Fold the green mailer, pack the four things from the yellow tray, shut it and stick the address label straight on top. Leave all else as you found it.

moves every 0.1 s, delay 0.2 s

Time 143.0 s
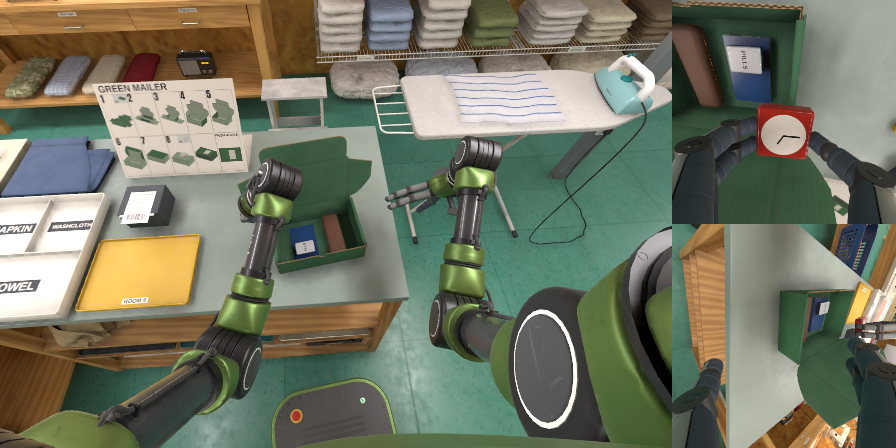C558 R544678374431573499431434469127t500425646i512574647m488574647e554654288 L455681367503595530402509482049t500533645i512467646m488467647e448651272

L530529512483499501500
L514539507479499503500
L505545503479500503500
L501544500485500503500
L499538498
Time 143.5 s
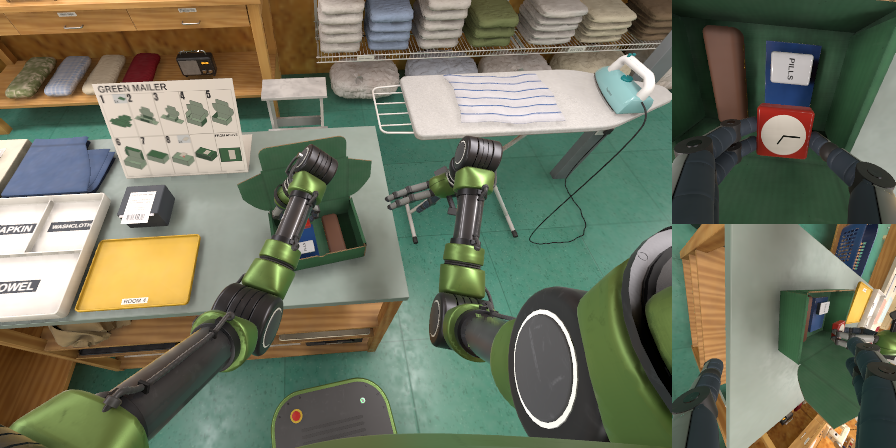C558 R544678374431573500431434469127t500424646i512574647m488574647e554654288 L470692373502599510403505478049t500533645i512467646m488467647e457641287

L499529497
L499520497t500478494m500521494
L499511498
hold
hold
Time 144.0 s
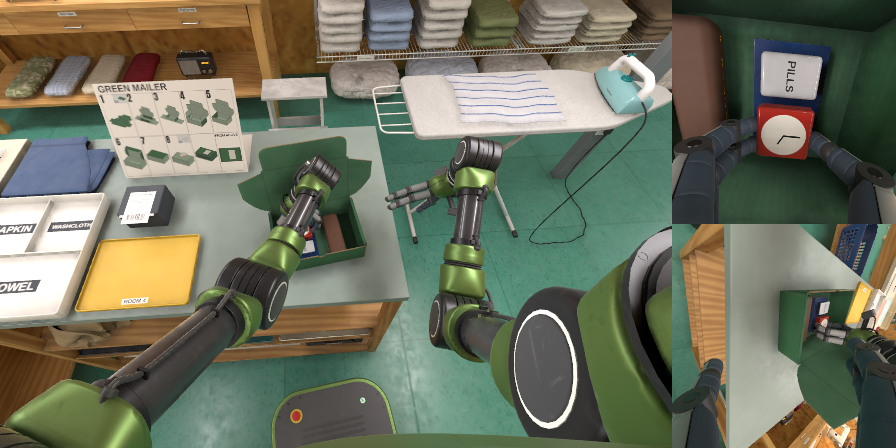C558 R544678373431573499431434469127t500424646i512574647m488574647e554654288 L470706373500600500402500478049t500533645i512467646m488467647e460633296

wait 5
R498498499
hold
hold
hold
Lt500483496i500516496m500516496
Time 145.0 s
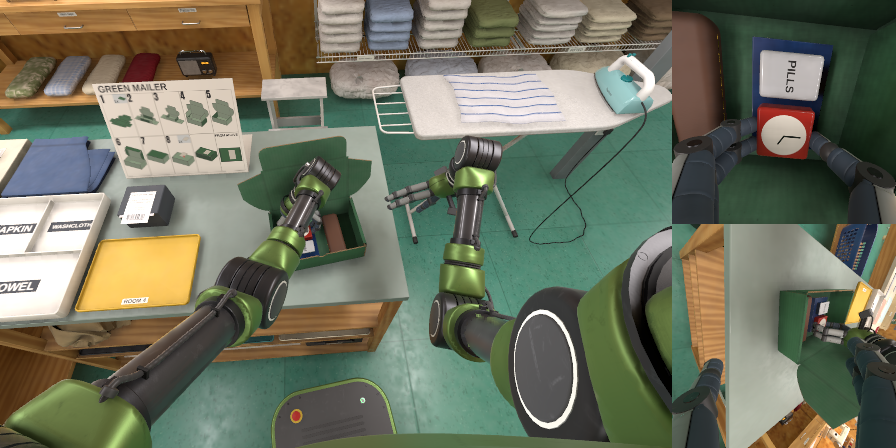C558 R544677374431573499431434469127t500425646i512574647m488574647e554654288 L470707373500600500402500478049t500533645i512467646m488467646e460632296

Lt500494499i500506499m500505499
Lt500501500i500499500m500499500
Lt500502500i500498500m500498500
Lt500503500i500497500m500497500
Lt500503500i500496500m500496500
Lt500503500
hold
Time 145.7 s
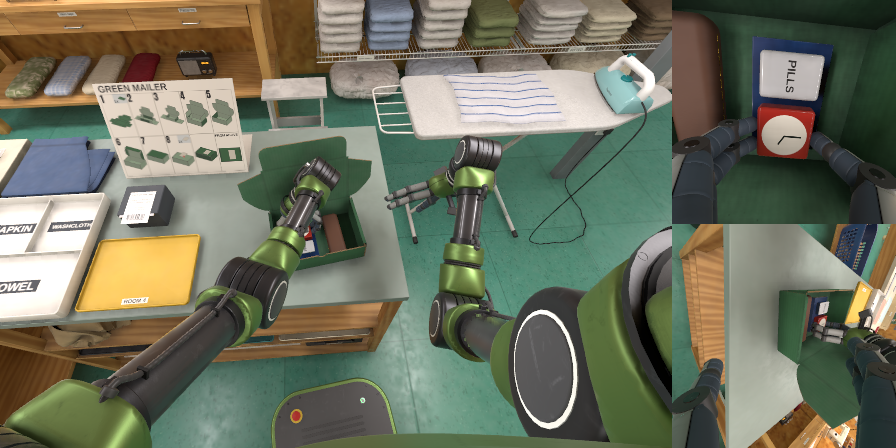C558 R544677374431573499431434469127t500425646i512574647m488574647e554654288 L470707373500600500403500478057t500537645i512463646m488463646e460632296

L499498498t500502500
L499492498
L499486498
L499486499
hold
hold
